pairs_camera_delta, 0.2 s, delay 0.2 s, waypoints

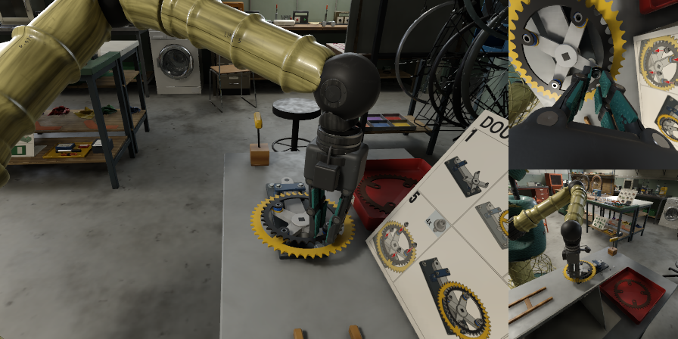R 122 91 553, -1 87 48, 86 25 -44, 17. Base. Camera 1312, 0 -87 -48

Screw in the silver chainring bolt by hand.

position x=+13 y=+0 z=-1 rotation rx=+0.5 ry=-44.3 rz=-25.0 | base forward=+0 left=+0 turn_left=+0.0
